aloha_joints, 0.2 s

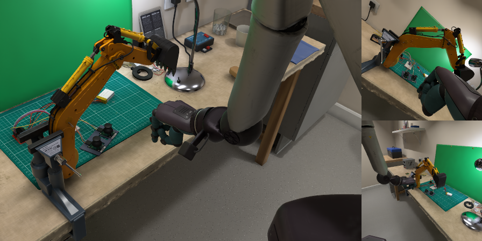R joints -46 52 -10 121 -13 -53 11, 428 341 130, 25 28 -93, 62 69 38, 0, tips 21 44 80, 17 47 124, 6 43 75, -10 40 66, -22 39 60. Torso joints 752. Camera -181 370 711, 75 -10 -65, -4 -99 11
[-0.807, 0.903, -0.170, 2.112, -0.233, -0.926, 0.187, 0.00, 0.021, 0.044, 0.080, 0.017, 0.047, 0.124, 0.006, 0.043, 0.075, -0.010, 0.040, 0.066, -0.022, 0.039, 0.060, 0.752]

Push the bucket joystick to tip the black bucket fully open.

[-0.807, 0.868, -0.172, 2.186, -0.234, -0.962, 0.176, 0.00, 0.021, 0.044, 0.081, 0.017, 0.048, 0.125, 0.006, 0.043, 0.075, -0.010, 0.040, 0.067, -0.022, 0.039, 0.060, 0.752]
